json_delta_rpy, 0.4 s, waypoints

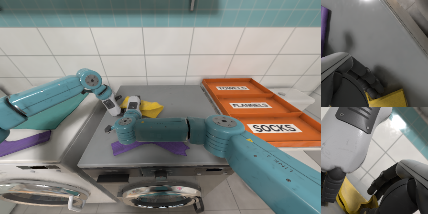R 628 120 39, 65 0 -76, 76 0 65, 26, tips 15 26 124, 22 67 125, 5 67 126. L 637 202 22, 73 -15 -67, 67 38 64, 58, tips 4 17 120, 21 -56 125, 4 -57 125. Base. Head 0 40. Camera 208 0 395, 76 0 -65, 0 -100 0

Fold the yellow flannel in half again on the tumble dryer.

{"right": {"position": {"x": 1.0, "y": 4.0, "z": 0.0}, "rotation": {"roll": 0.0, "pitch": 0.0, "yaw": 0.1}, "thumb": {"thumb_x": -0.3, "thumb_y": -0.5, "thumb_z": 0.0}, "index": {"index_x": -0.9, "index_y": -0.1, "index_z": 0.0}, "middle": {"middle_x": -0.7, "middle_y": 0.4, "middle_z": -0.7}}, "left": {"position": {"x": 0.0, "y": 0.0, "z": -0.1}, "thumb": {"thumb_x": 0.0, "thumb_y": -0.7, "thumb_z": 0.4}, "index": {"index_x": 0.0, "index_y": -0.1, "index_z": 0.0}, "middle": {"middle_x": 0.0, "middle_y": -0.1, "middle_z": 0.0}}, "base": {"forward": 0.0, "left": 0.1, "turn_left": 0.0}, "head": {"pan": 0.1, "tilt": 0.0}}
